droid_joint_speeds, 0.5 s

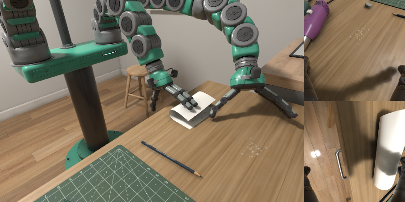R joints 1 15 -27 22 42 6 14, 721 0 745, 47 -3 -88, 88 -5 47, 126, tips 0 -102 126, 12 102 128, -12 102 129. L joints -9 28 7 5 36 19 12, 948 72 777, 41 -49 -77, -83 -56 -8, 126, tips 0 101 126, 12 -102 129, -12 -102 129. Camera 1058 -408 1099, -63 59 -51, 71 70 -6

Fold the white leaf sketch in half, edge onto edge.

[0.17, 0.04, -0.08, -0.05, -0.14, 0.02, 0.19, 0.00, 0.000, 0.000, 0.000, 0.000, 0.000, 0.000, 0.000, 0.000, 0.000, 0.01, -0.04, 0.01, 0.03, -0.02, 0.00, -0.04, 0.00, 0.000, 0.001, -0.003, 0.000, 0.000, 0.000, 0.000, 0.000, 0.000]
